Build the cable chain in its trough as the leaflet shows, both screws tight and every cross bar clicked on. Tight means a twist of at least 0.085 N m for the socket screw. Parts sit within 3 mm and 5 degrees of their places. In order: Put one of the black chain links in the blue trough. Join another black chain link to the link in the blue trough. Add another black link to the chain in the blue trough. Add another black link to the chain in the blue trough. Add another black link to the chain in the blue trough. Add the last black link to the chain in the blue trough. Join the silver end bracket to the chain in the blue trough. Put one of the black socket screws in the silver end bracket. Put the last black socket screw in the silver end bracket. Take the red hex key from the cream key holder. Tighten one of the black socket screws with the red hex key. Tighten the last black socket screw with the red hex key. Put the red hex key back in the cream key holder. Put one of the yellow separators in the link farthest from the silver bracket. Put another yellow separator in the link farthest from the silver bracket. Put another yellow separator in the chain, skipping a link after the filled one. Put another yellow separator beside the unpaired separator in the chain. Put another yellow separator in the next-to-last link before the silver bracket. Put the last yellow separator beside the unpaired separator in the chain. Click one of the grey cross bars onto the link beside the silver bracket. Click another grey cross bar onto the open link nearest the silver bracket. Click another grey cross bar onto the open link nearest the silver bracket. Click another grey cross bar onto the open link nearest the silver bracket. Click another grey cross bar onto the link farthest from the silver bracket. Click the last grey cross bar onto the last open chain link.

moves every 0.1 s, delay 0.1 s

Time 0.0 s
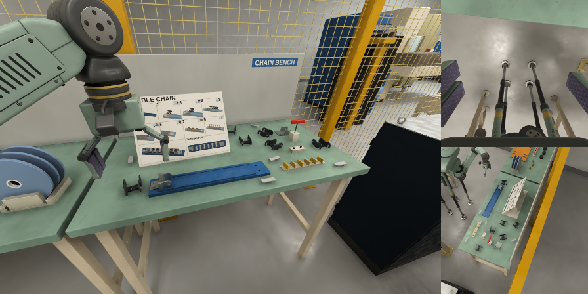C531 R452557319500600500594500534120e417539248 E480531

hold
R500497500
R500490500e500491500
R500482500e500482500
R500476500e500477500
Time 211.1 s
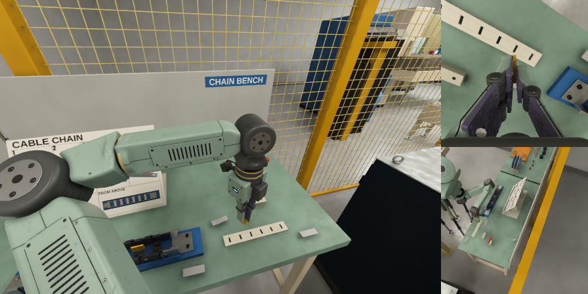C531 R508599318498600497434496425003e423549286 E480531

R435497486497472502500e466509438
R435502486497472502500e472511437
R435506485497472502500e478513437
R434507485498472502500e483514436
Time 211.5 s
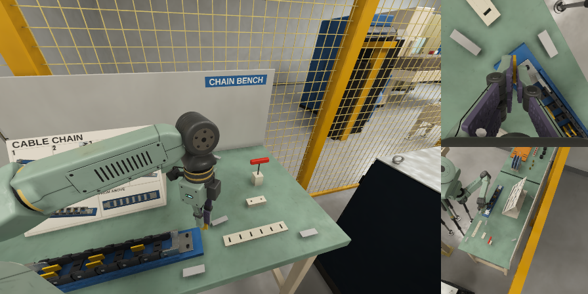C531 R480598312499600493471493405003e410554258 E480531

R435508486498472501500e492506435
R438510487497474501500e501495439
R442510487497476501500e504497449
R456514490498481501500
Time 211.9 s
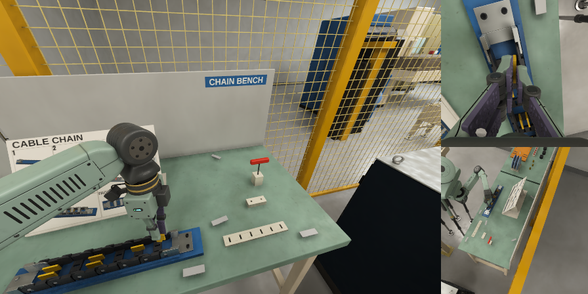C531 R456601307501599489506489401003e409556237 E480531

R474522495499489501500
R490523499500496501500
R497519500
R499511500
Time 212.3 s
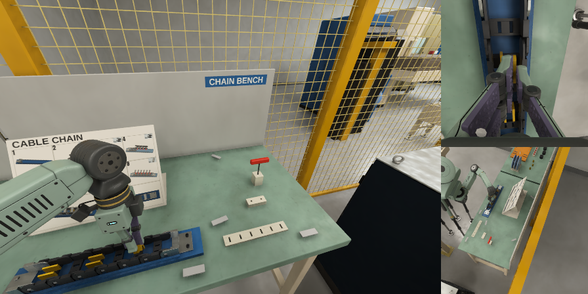C531 R443609304503599488524488404003e409559228 E480531

hold
R500501500
hold
hold
R500501500
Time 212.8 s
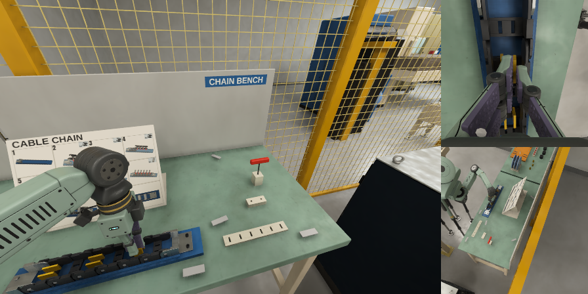C531 R443612304503599488524488404003e408560227 E480531

R499502500
R499502500
R499502500
R500501501
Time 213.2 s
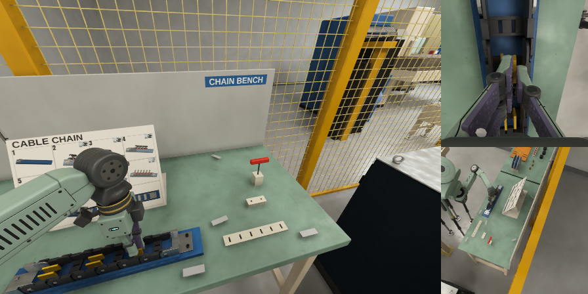C531 R443612304503599488524488404003e408560227 E480531

R500501502
R500501502501500500500
R500501501503500501500
R500501499505500501500
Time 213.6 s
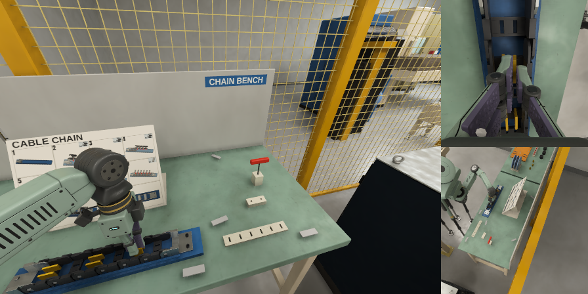C531 R443613304503599489524489404003e408560228 E480531

R500501498506500501500
R500501498504500501500
hold
hold
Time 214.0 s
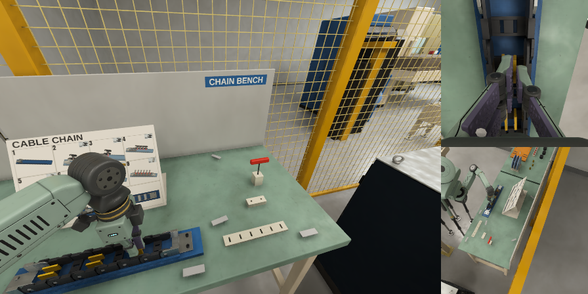C531 R443613304501600496524496403003e409562223 E480531

R500500500500500500510
R500500500500500500503
hold
hold
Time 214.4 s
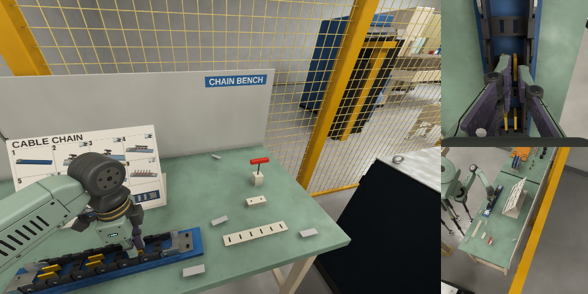C531 R443613304501600496524496403008e409562223 E480531

hold
hold
R500493500
R503485500500502500500
R517484502500512500500
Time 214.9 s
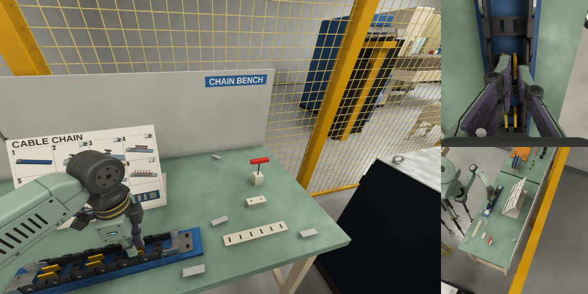C531 R443611304501600496524496403008e409561223 E480531

R533489505500524500504e495499525
R548494507501534500500e494501538
R557497508501541499508e496501551
R561499508500544500500e499499561
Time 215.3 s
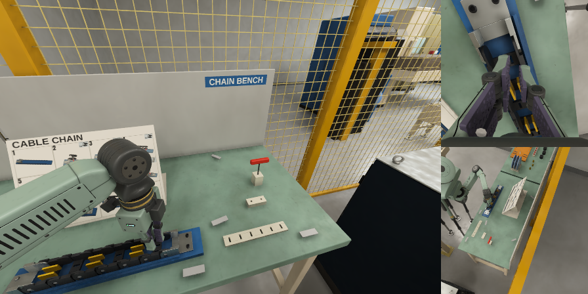C531 R459606306499600497485497401014e408560233 E480531

R562500509500545499503
R563501508500546499500
R561502508500545499503
R561503509500544499500e525501573
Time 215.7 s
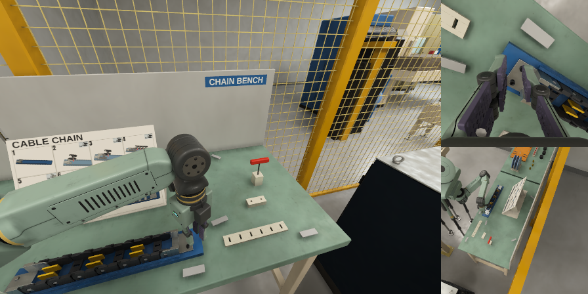C531 R486606309497600498426496433020e410558261 E480531

R562503509500544498503e532504572
R563503509500545498500e539504569
R562504509501545498503e545505564
R562505509501545498500e550508559
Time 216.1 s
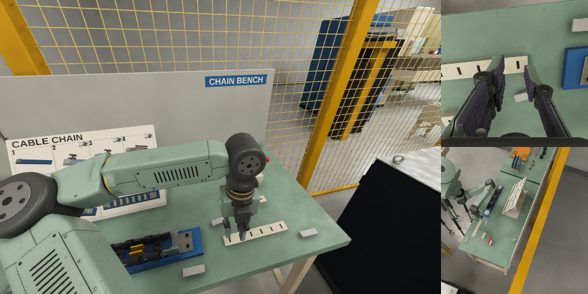C531 R513607313497600499400497494026e424558293 E480531

R562505509500545498500
R562506509500544499500
R562507509500544499500
R562508509500544498500
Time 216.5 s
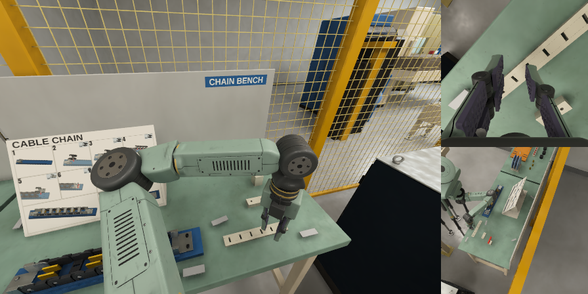C531 R540610317498600500418498558027e448561316 E480531

R559508509500542498500
R550509508500537499500e549514519
R541510506500530499500e540514513
R526511505500519499500e524511507
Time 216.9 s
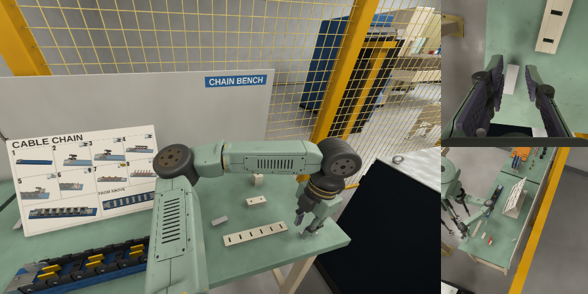C531 R563614320499600500465500594027e473566328 E480531

R512511504501509499500e510507503
R505507502501503499500e502506502
Re500503501
hold
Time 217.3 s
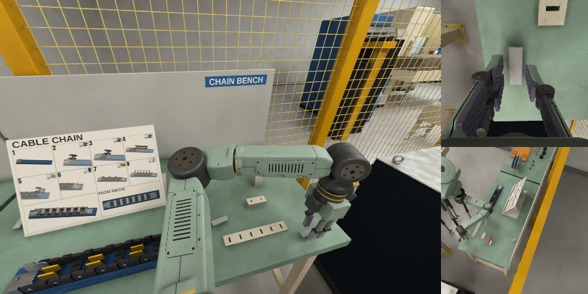C531 R569617321500600500478500598027e480570330 E480531

hold
R499503502
R499505502
R500507501
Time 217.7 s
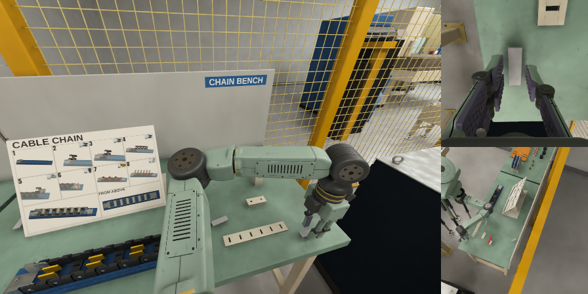C531 R569618321500600500477500597027e480570330 E480531

R500507501
R500505500
R500503500
hold
